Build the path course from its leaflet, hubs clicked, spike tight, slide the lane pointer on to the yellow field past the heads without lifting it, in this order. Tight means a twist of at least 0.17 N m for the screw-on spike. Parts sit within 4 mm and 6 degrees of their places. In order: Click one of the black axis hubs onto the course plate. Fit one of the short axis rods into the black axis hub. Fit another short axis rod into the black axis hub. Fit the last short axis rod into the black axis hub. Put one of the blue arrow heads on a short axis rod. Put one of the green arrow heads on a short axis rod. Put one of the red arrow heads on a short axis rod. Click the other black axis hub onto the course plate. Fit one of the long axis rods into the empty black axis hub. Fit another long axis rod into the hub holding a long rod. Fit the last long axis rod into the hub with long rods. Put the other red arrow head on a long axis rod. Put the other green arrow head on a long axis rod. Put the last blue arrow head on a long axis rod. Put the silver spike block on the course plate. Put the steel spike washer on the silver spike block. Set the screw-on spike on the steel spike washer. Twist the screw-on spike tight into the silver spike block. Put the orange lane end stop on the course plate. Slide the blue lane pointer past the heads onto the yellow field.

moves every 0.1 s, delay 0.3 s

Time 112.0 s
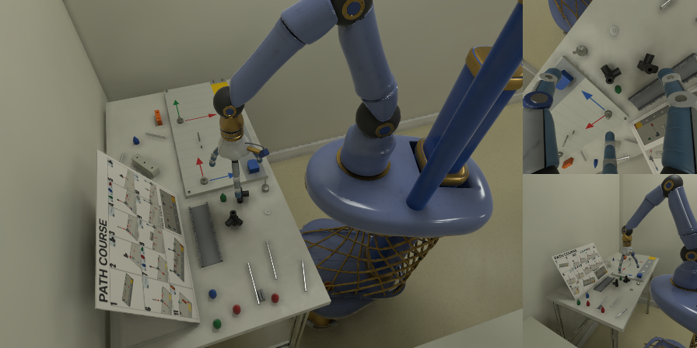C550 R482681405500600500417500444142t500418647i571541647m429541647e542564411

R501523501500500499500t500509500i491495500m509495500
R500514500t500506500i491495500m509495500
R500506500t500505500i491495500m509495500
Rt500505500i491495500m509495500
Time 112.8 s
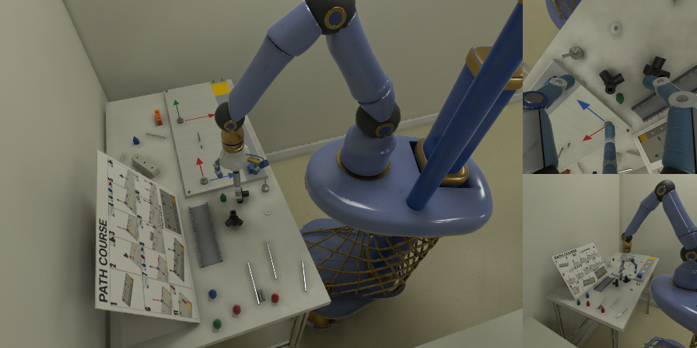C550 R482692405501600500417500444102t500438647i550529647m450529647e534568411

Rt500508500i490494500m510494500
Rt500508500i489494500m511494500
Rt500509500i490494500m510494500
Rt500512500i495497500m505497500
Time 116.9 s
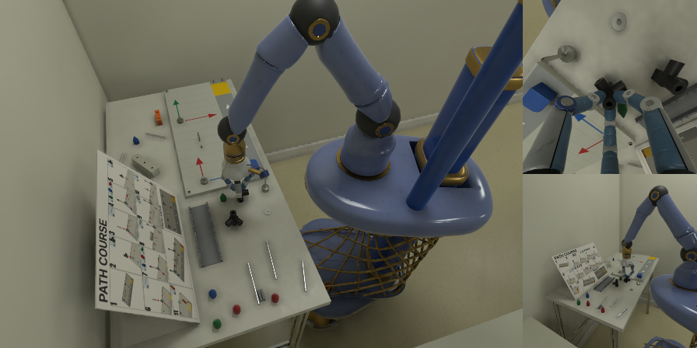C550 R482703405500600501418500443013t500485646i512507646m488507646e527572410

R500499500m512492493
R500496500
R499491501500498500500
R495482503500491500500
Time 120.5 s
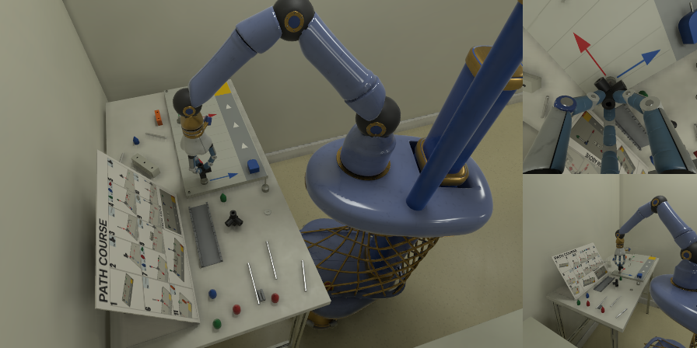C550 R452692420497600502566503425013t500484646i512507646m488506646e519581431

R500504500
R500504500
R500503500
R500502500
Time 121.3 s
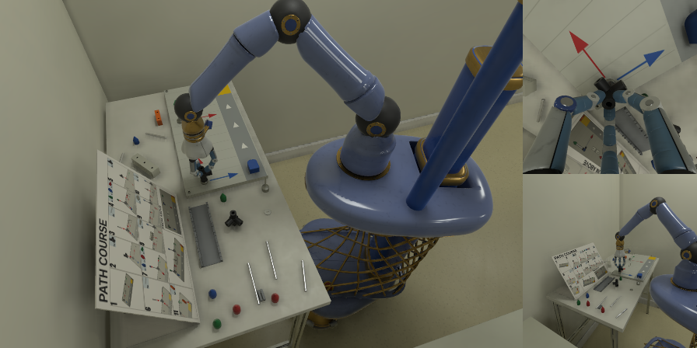C550 R452695420497600502566503425013t500484646i513506646m488506646e517583431

hold
Rt500513493m510491494
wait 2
R500500500501501500500
hold
R500501500500501500500
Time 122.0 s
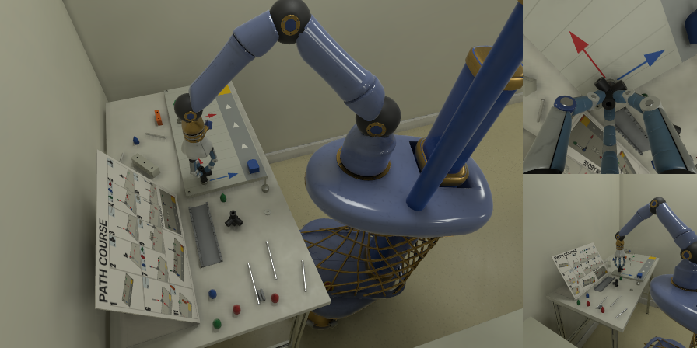C550 R452695420497600502566503425013t500484646i513507646m488506646e517583431

hold
R500502500
R500503500
R500503500
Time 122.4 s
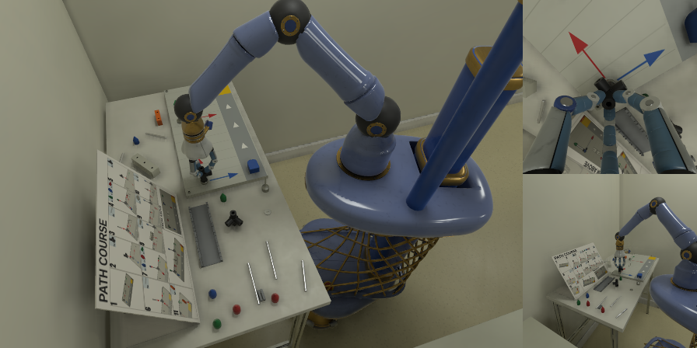C550 R452696420498600502565503424013t500484646i513507646m488506646e517583430

R500503500t500515492i488489492m511489492
R500502500t500516492i486488491m513488491
R500501500t500517491i484487489m515487489
R500500500
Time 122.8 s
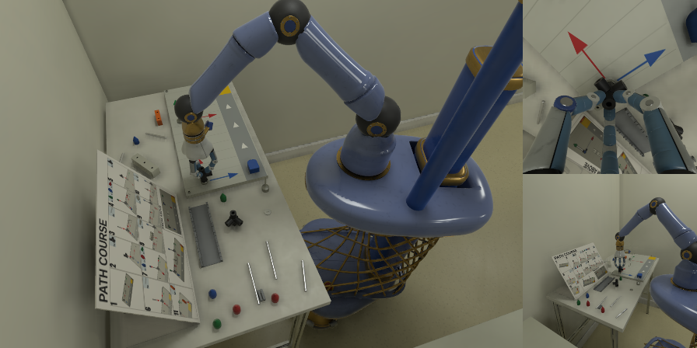C550 R452696420497600502565503424013t500484646i513507646m488506646e517583430

Rm515487490
hold
Rt500512494i491491494m508491495
hold
Rt500513493
Rm509491494
hold
Rt500514493
hold
Rt500513493
Rt500503499i500496500m500497500
Rt500479507i521510507m478511507
Rt500453506i545526505m464520507
Rt500441500i551532500m448532499
Rt500462497i544528499m461525495
Rt500477494i529518493m474516493
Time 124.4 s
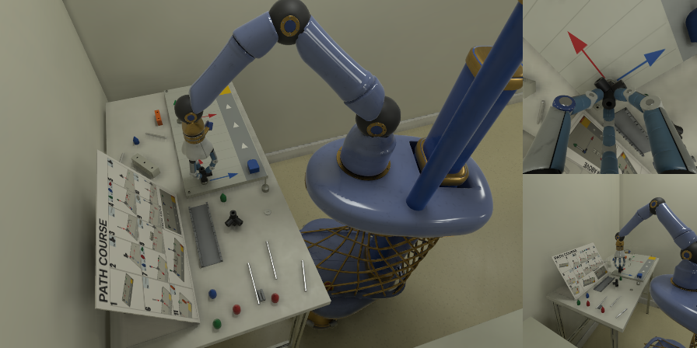C550 R452696420497600502565504424047t500463653i521510650m470515652e517583430

Rm489507496
hold
Ri503502499
Rt500499500
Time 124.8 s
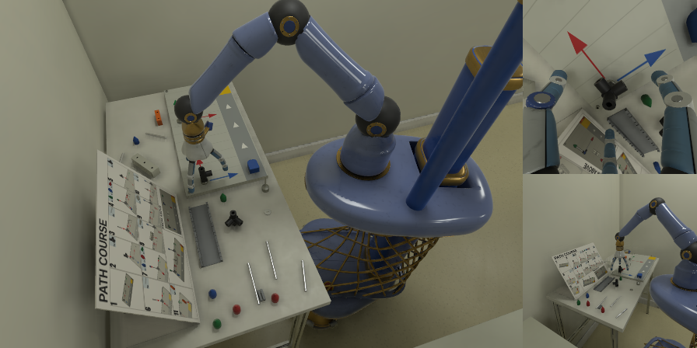C550 R452696420498600502565503424142t500420647i568539648m431540647e517583430

Rt500505500i497498500m502499500
R500497500t500513500i492495500m507496500
R500494500i490494500m510494500
R500488500t500509500i490494500m509495500
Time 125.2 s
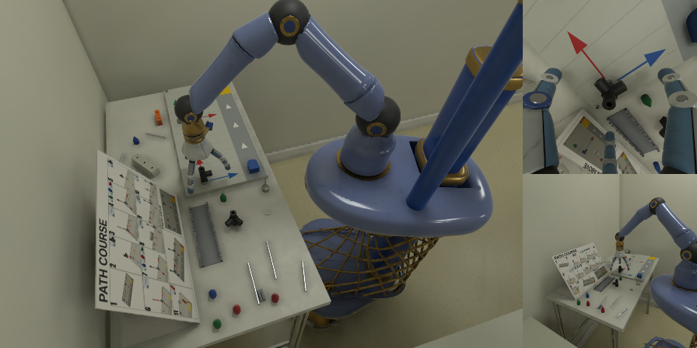C550 R452696420498600502565503424142t500419647i570540647m430540647e517583430

R500482500t500506500i490494500m509495500
R500481500t500505500i490494500m509495500
R500485500t500505500i490494500m509495500
R500491500t500506500i490494500m509495500
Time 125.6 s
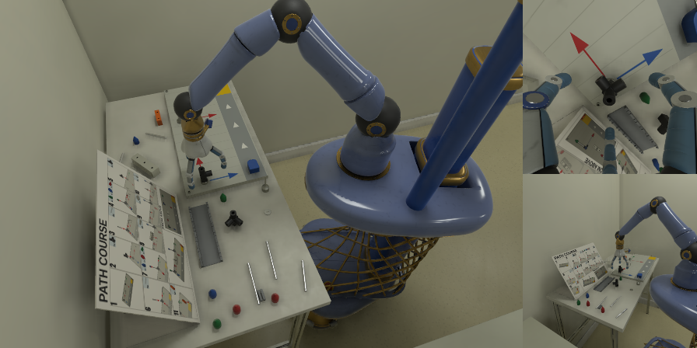C550 R452692420497600502565503424117t500433647i557533647m442534647e519581430

Rt500507500i490494500m509495500
Rt500508499i490494499m509495499
Rt500508499i490494495m510494499
Rt500508500i489494491m510494495
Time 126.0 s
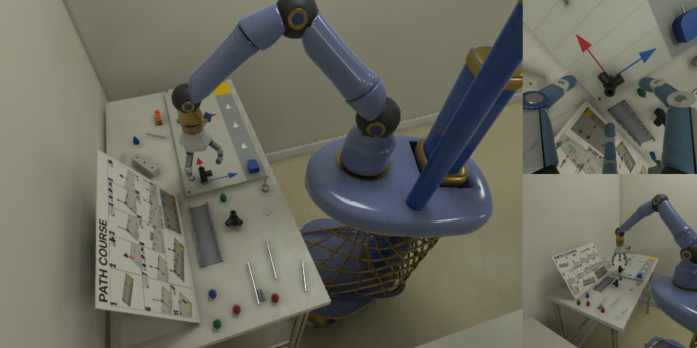C550 R452687420497600502565503424095t500441647i545526647m453527647e521579430

Rt500508500i489494487m510494491
Rt500509498i490494490m511494487
Rt500512493i490495495m510494491
Rt500512490i491495499m510494495 B502497500
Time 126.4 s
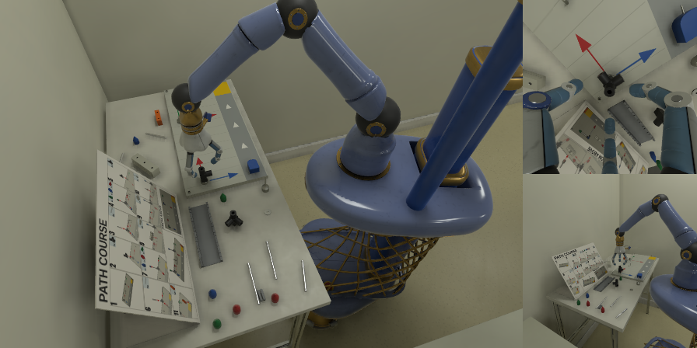C550 R452687420498600502565503424067t500451647i531518638m466520642e521580430

Rt500512489i495498500m509495499 B506489500
Rt500510493i495497500m505497499 B512478500
Rt500508496m505497499 B519468500
Rt500506499 B524459500
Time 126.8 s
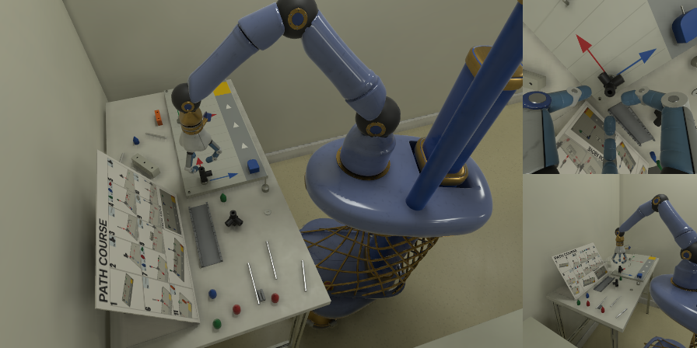C550 R452687422497600502565504424040t500466636i520512633m478513633e520580432

Rt500505500 B528451501
Rt500504500 B531446501
Rt500503499i499499499 B533443500
Rt500504498i495497497m504498498 B533443500
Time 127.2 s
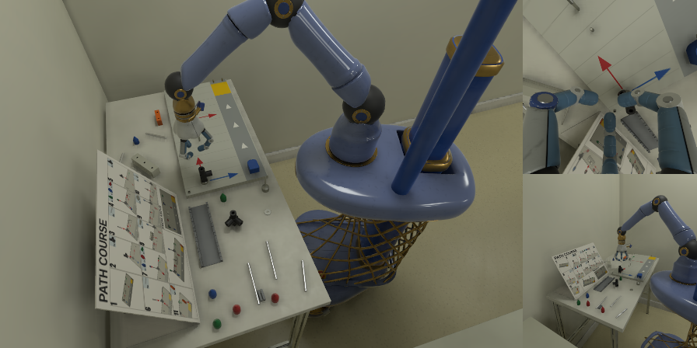C550 R444688439498600502565503424028t500475633i517510633m482510632e512580449

Rt500503500i500500499m500500501 B532445500
Rt500502499i497498498m503498498 B529449500
R500500500t500500501i502501502m499501501 B526455501
Rm499501501 B521463501
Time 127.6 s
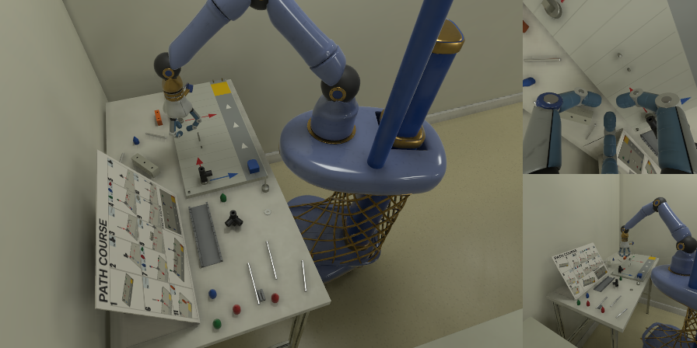C550 R432688464498600502565503424021t500480632i515509631m484509632e500580473

Rt500500501 B515474500
B508485500
hold
hold
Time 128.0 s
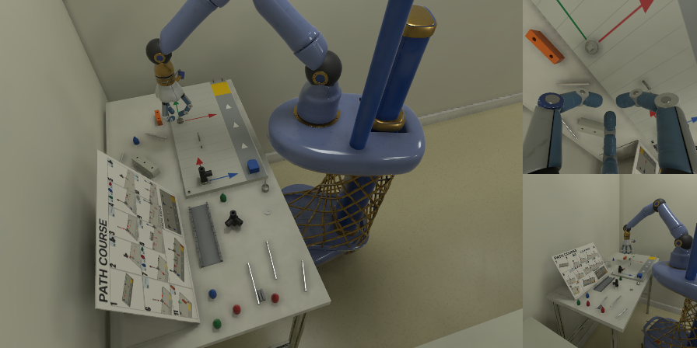C550 R424688480498600502565503424023t500480633i516509633m483510633e492580490

hold
hold
R493505500500507500500
R485511499499515500500
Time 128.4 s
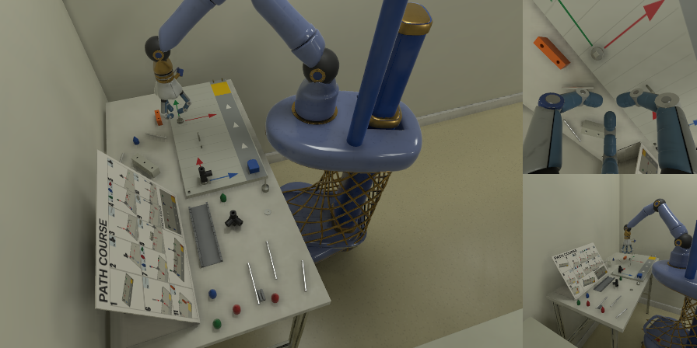C550 R423688481498600502565503424023t500480633i517509633m483510633e492580491

R476517499499526500500
R472520500499535500500
R470521500499541500500
R470523500499544500500
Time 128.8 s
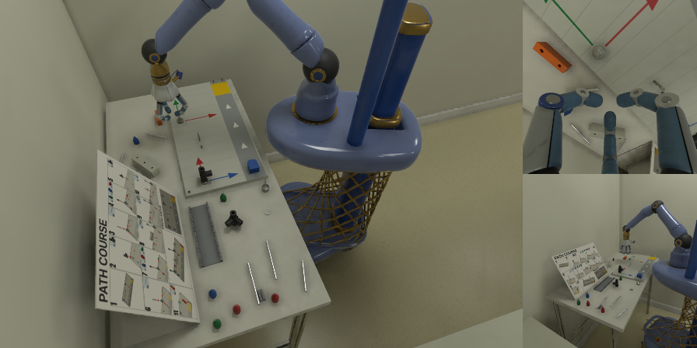C550 R418692481498600501548502412023t500480633i517509633m483510633e486585490

R472527500500542500500
R475530499500536500500
R485524499500522501500
R494515500500509501500
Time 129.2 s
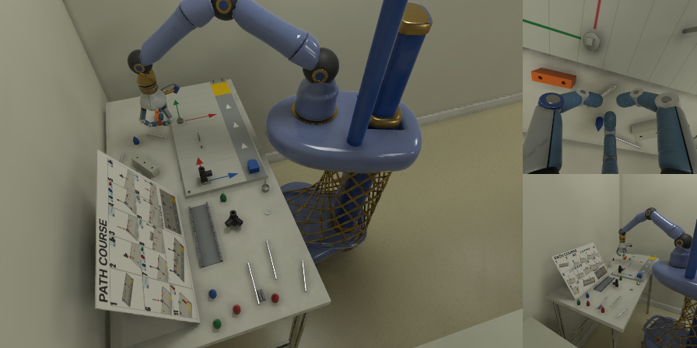C550 R405702481500600500489500401023t500480633i517509633m483510633e476598485

R500507501
hold
hold
hold
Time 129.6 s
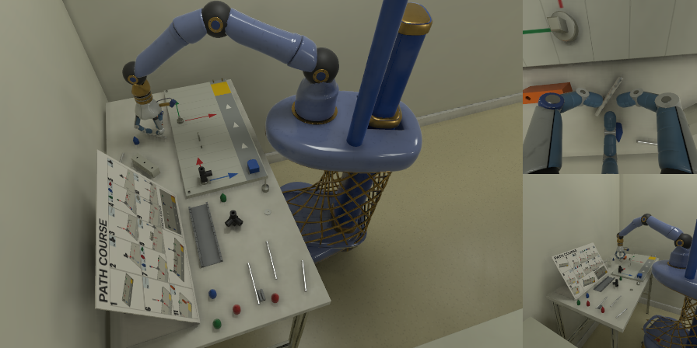C550 R402709481500600500469500405023t500480633i517509633m483510633e472606484

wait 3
R500501499
R501502499
R503503498
R503504498
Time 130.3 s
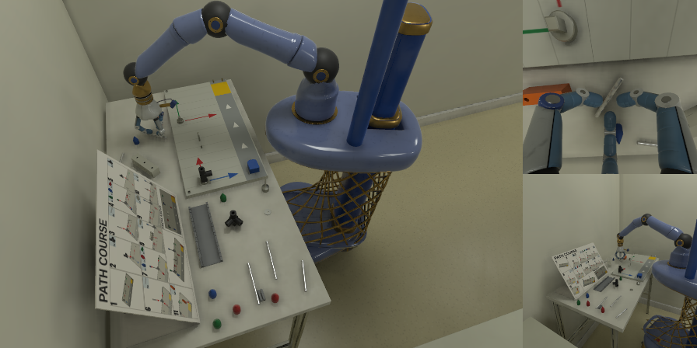C550 R402709481500600500469500405023t500480633i517509633m483510633e472606484

R502504498
R502504498
R503504498
R503505499
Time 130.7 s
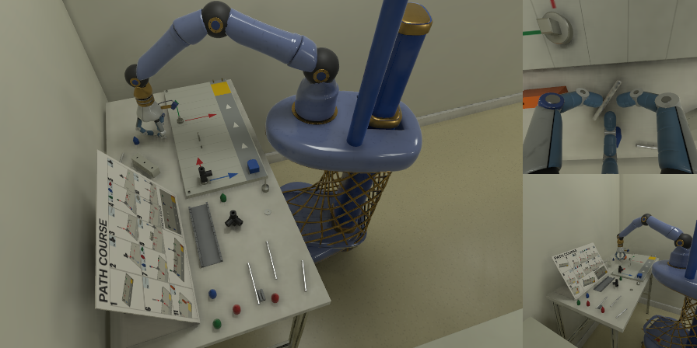C550 R402711480500600500469500405023t500480633i517509633m483510633e472606483

R502505499
R501505499
R501504499
R501504499
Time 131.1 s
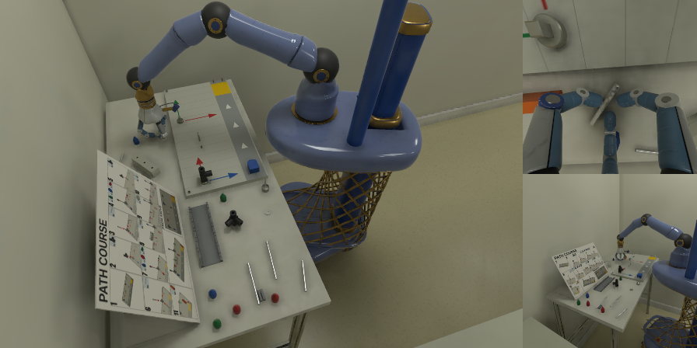C550 R403713480500600500469500405023t500480633i517509633m483510633e472606483

R501505499
R501505499
R501505500
R501505500i501501500
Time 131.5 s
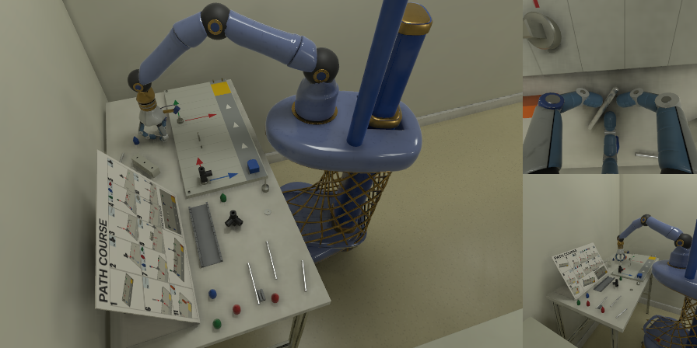C550 R404715479500600500469500405023t500480633i517509633m483510633e471607483

R500500500
R500499500m499500501
hold
hold
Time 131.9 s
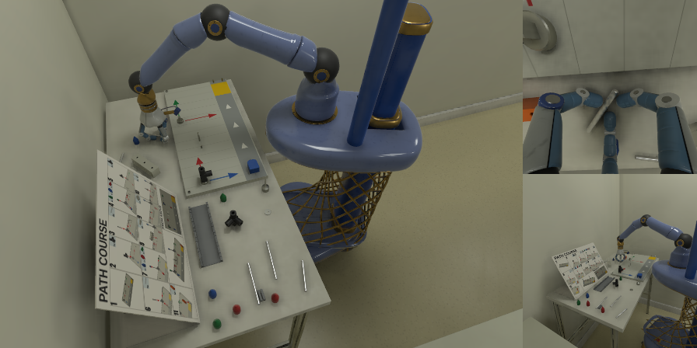C550 R404716479500600500469500405023t500480632i517510632m483510632e471607483

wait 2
R500499501t500504500i497498500m503498500
Rt500505500i496497500m504498500
Rt500505500i496497500m505497500
Rt500504500i495498500m505497500
Rt500504500i495498500m505497500
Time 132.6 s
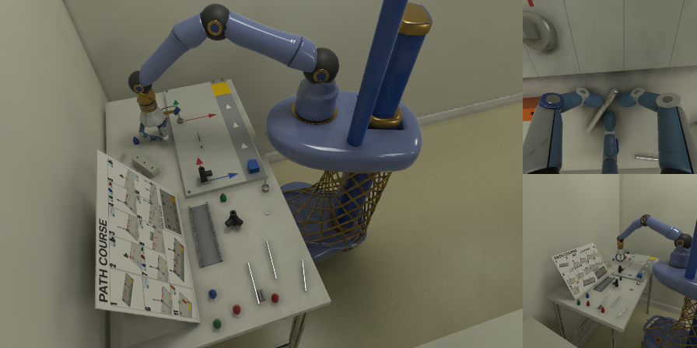C550 R404715479500600500469500405021t500482633i516509633m484509633e471607483

Rt500504500i495498500m505497500
Rt500499500i495497500m505497500
Ri495497499m505497499
Ri495496499m505496499
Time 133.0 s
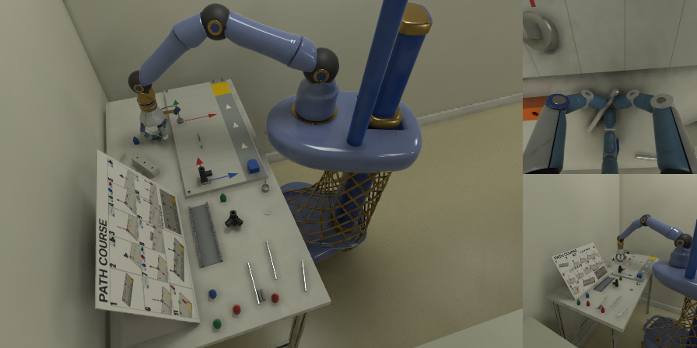C550 R404715479500600500469500405009t500487633i511507633m489506633e471607483

Rt500504497i496497496m504497496
Rt500512493i488492489m513492488
Rt500518487i481488479m520488478
R500499500t500519486i479487477m522487476
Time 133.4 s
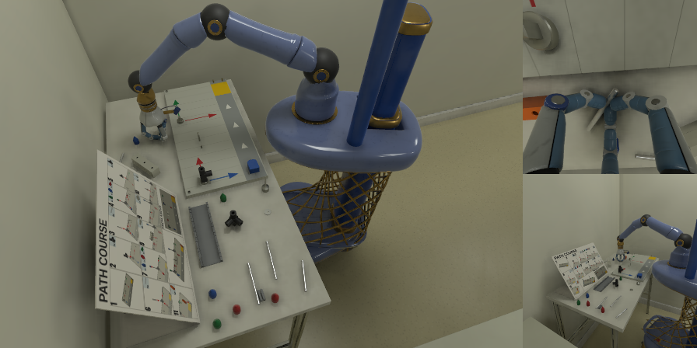C550 R404715479500600500469500405005t500485633i507504633m493504634e471607483

R500495500i479486477
R502490499
R510483494500498500500
R520477487501496500500
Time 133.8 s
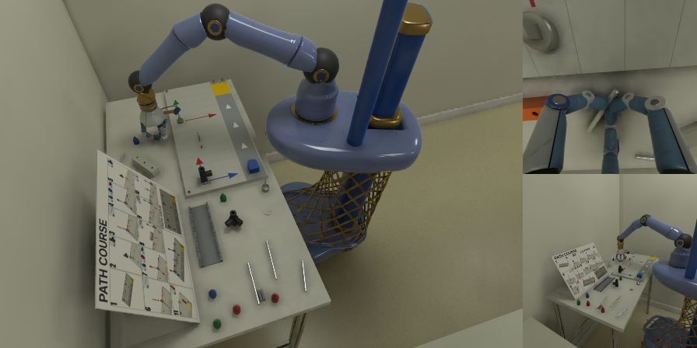C550 R404715479500600500469500405002t500488632i505505632m495505632e471607483

R533480478502494501500
R544487471504492501500m521486476
R550491467505490500500
R551492466505488500500
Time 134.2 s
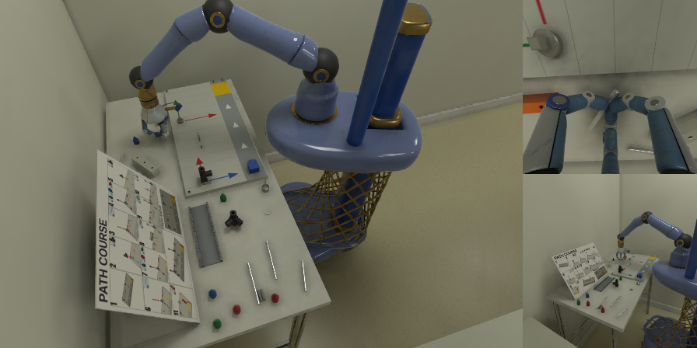C550 R409708475499600501473501404002t500488632i505505632m495505632e477595480

R552492466505487500500
R552493467506487499500
R551493466506487499500
R551494466506487499500
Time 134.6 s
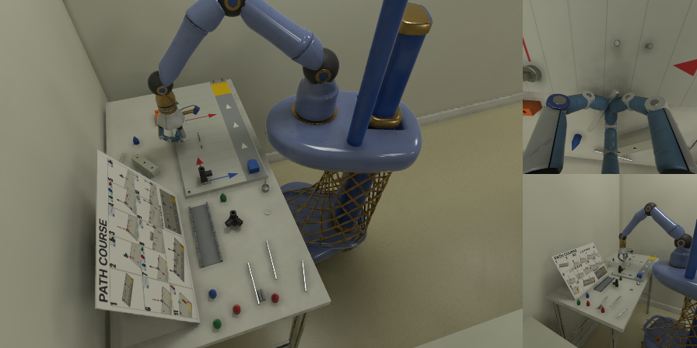C550 R430704461497600507488507401002t500488632i505505632m495505632e488582469

R551494466506487499500
R551494466507488499500
R550494466506489499500
R549495466505490498500
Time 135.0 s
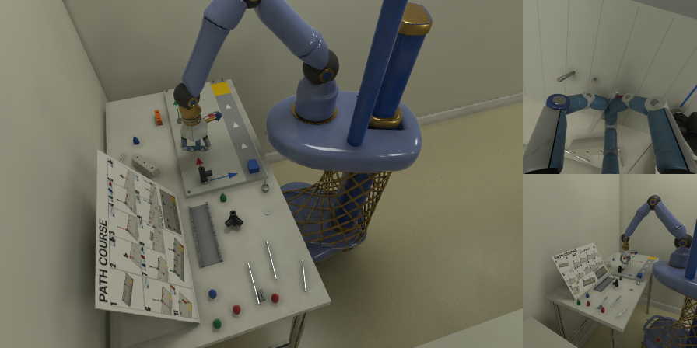C550 R451702447495599515507515401001t500488632i505505632m495505632e500574458

R544501470505492498500
R535506474504494499500
R518510483502496499500
R505510493
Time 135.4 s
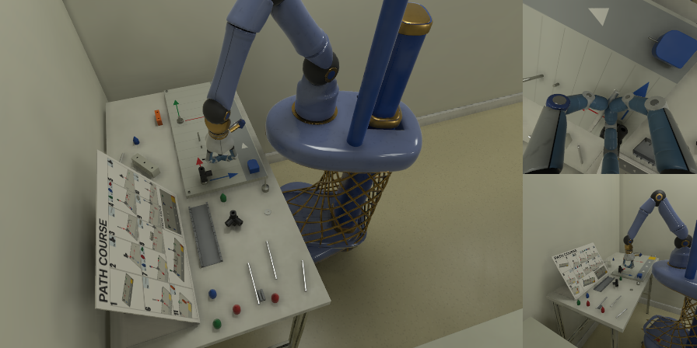C550 R472699433493597522522523405001t500488631i505505632m495505632e510570448

R498507499
R498503500
hold
hold
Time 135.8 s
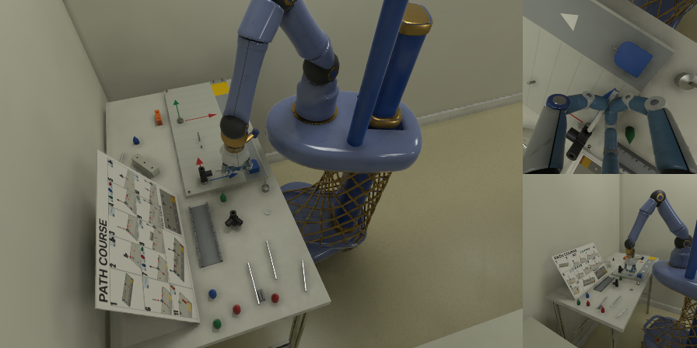C550 R478703427493597525527526407001t500488631i505505632m495505632e509573443

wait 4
R500500500
hold
hold
R499500500
R497499500
R495499500500499500500
R494500500
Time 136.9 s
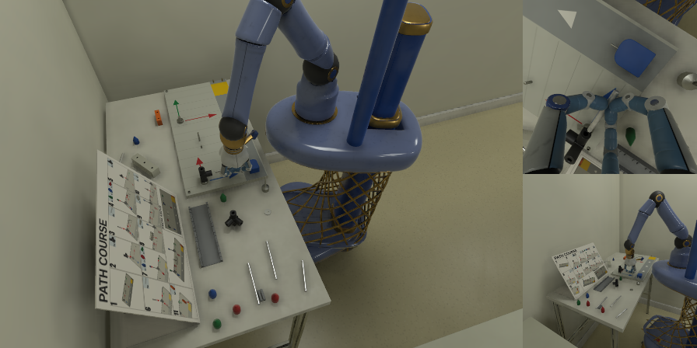C550 R478704427493597524527526407001t500488631i505505632m495505632e509573443

R495500499
R495500499
R495499498
R494500498
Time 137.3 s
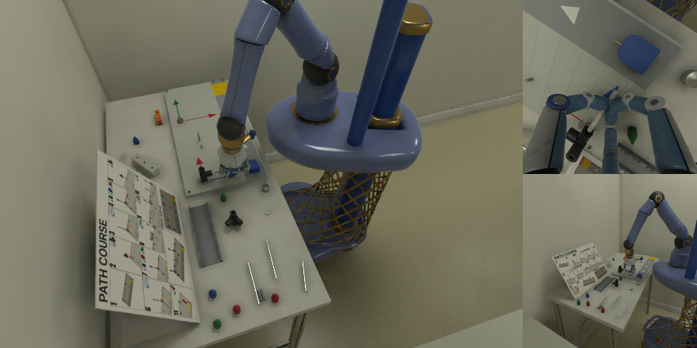C550 R476704427493597524528525407001t500488631i505505632m495505632e508574443

R495500498
R495500499
R495499499
R494499498
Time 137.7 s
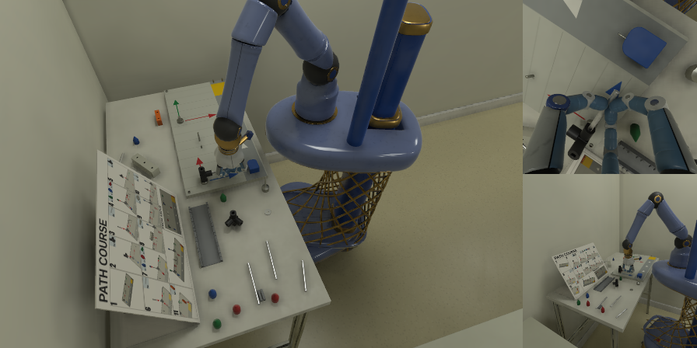C550 R474704426493597524528526407001t500488631i505505632m495505632e507574443

R494500498
R494500498
hold
R498499500
